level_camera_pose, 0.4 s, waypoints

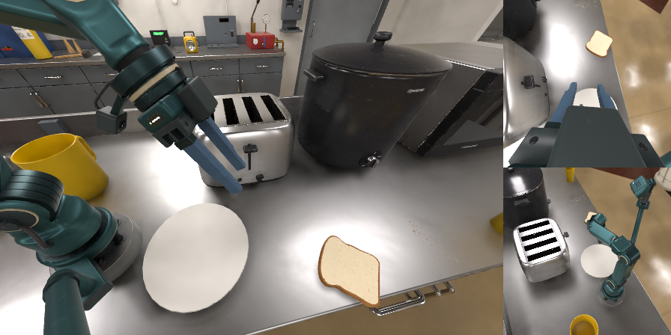R -25 191 181, 51 86 -6, -8 -3 -100, 40. Camera 1310, 0 70 71, 100 0 0
R494548295551586494492497400040

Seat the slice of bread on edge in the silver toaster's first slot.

R518563281561576479459508409031
